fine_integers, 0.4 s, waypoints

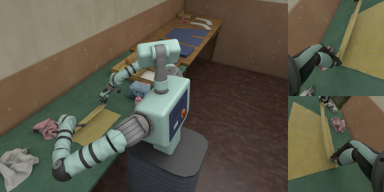R 521 -146 91, 0 0 -100, 69 72 0, 0, tips 10 37 104, 18 38 104, 4 42 106. L 512 175 86, 1 0 -100, -81 58 -1, 0, tips 11 -47 100, 17 -34 102, 3 -40 105. Base. Camera -266 730 1016, 38 -70 -60, -87 -49 2
52087,-14564,9105,11730,29130,-2,0,1017,3704,10362,1765,3817,10415,363,4163,10648,51249,17524,8619,-14367,27900,-94,0,1139,-4688,10012,1708,-3372,10210,331,-3964,10518,0,0,0

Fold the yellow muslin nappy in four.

48929,-14760,7423,11734,29156,-23,0,1693,6419,8927,1495,2046,9431,434,2869,9861,48025,17298,7006,-14373,27933,-77,0,1575,-6391,8947,1432,-2083,9445,453,-3035,9990,-5,22,0
